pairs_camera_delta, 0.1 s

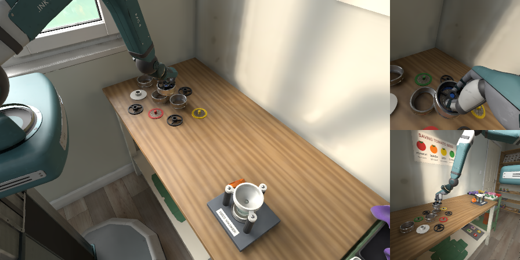R -126 -194 1011, -21 47 86, 77 -46 44, 8, tips 15 31 124, 15 63 125, 7 45 63. Camera 718, 0 -69 -72

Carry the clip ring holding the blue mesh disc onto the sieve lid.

position x=-34 y=-9 z=+13 rotation rx=+0.0 ry=-2.4 rz=-2.5 grip=-8 thumb thumb_x=+1 thumb_y=+8 thumb_z=-2 index index_x=+1 index_y=-9 index_z=-2 middle middle_x=+0 middle_y=+0 middle_z=+0
